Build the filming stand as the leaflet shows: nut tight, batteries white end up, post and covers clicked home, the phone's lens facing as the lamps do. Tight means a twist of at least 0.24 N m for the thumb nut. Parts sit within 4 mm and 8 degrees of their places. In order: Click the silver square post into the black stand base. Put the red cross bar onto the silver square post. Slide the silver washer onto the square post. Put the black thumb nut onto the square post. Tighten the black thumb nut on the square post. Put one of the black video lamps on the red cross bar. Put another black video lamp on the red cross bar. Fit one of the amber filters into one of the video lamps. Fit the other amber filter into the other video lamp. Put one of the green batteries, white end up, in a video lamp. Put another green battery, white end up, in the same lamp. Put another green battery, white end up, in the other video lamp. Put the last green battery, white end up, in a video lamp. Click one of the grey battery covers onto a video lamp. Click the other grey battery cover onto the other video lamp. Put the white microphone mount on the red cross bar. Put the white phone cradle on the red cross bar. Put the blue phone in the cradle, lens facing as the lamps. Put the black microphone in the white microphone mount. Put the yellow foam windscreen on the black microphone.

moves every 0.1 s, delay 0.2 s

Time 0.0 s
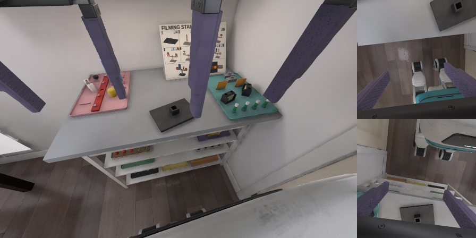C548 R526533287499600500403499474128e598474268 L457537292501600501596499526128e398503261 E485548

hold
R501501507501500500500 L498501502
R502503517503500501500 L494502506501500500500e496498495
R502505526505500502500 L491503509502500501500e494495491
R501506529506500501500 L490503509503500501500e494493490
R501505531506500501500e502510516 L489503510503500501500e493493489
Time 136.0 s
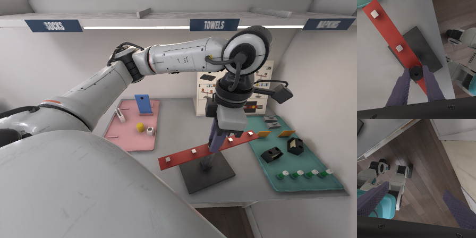C545 R586566229490599486580500440128e621520171 L530583301500600498489498401029e467534338 E538545

hold
hold
hold
hold
hold
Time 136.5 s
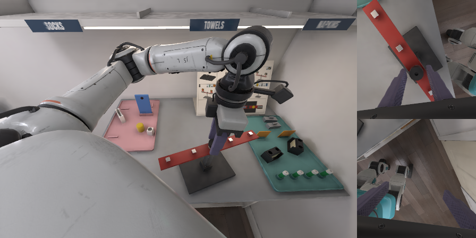C545 R586566229490599486580500440128e621520171 L530583301500600498489498401046e467534338 E538545

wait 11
L500500500500495500500
L500500500500483500500
L500500500500474500500
L500500500500471500500
L500500500500470500500
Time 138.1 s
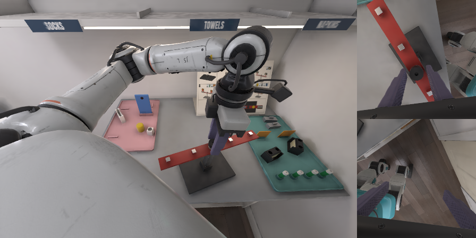C545 R586566229490599486580500440128e621520171 L530584302501600498501498400046e467534338 E538545

L500500500499469500500
L500500500499470500500
L500500500500470500500
L500500499500470500500
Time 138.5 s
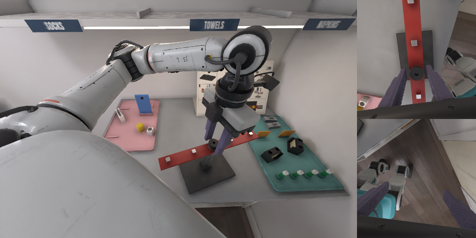C545 R586566229490599486580500440128e621520171 L529583302501600499545498411046e466533338 E538545

L500500499500470500500
L500500500499470501500
L500500501499470500500
L500500500500470500500
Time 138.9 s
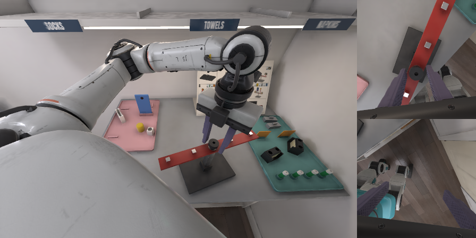C545 R586566229490599486580500440128e621520171 L529584301502600499580498440046e466532338 E538545

L500500500500470500500
L501500500500470500500
L500500500500470500500
L500500500500470500500
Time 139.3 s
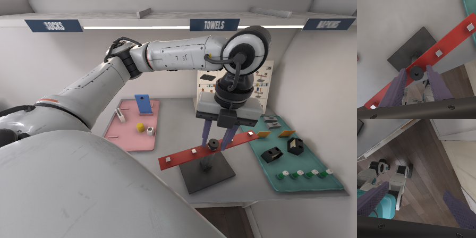C545 R586566229490599486580500440128e621520171 L529584301502600499598498483046e465531338 E538545

L500500500500469500500
L500500500499469500500
L500500500499470500500
L500500501500470500500
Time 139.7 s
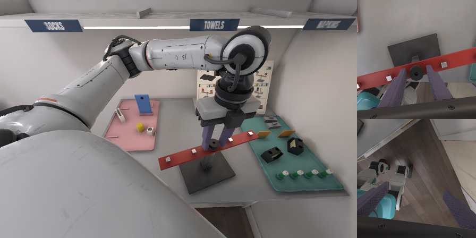C545 R586566229490599486580500440128e621520171 L529584301502600500596498529046e465530338 E538545

L500500500500470500500
L500500500500470500500
L499500500500470501500
L499500500499470501500
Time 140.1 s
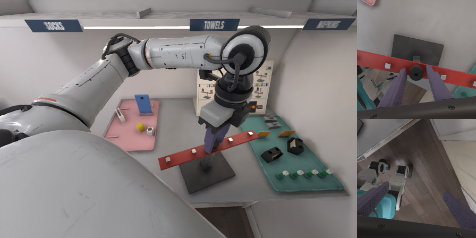C545 R586566229490599486580500440128e621520171 L529584301502600500573499569046e465529338 E538545

L500500500500470500500
L501500500500470500500
L500500499500475500500
L500500500500487500500
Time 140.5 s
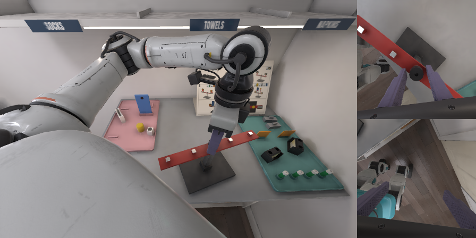C545 R586566229490599486580500440128e621520171 L529584300501600501528499596046e465528338 E538545

L500500500500496500500
hold
L500500500
hold
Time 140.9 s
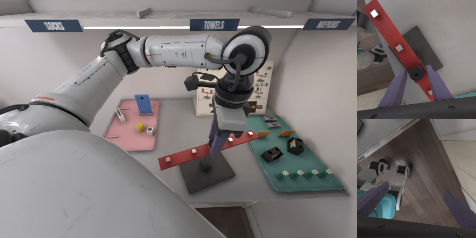C545 R586566229490599486580500440128e621520171 L530584300500600501511499599046e465527338 E538545

hold
hold
L500500500500500500495
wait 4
L500500500500500500495
hold
L500500500500500500495
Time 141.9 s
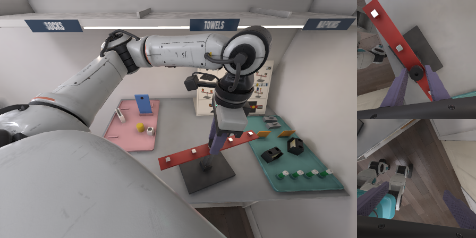C545 R586566229490599486580500440128e621520171 L530584300500600501511499599041e465527338 E538545

hold
L500500500500500500495
hold
hold
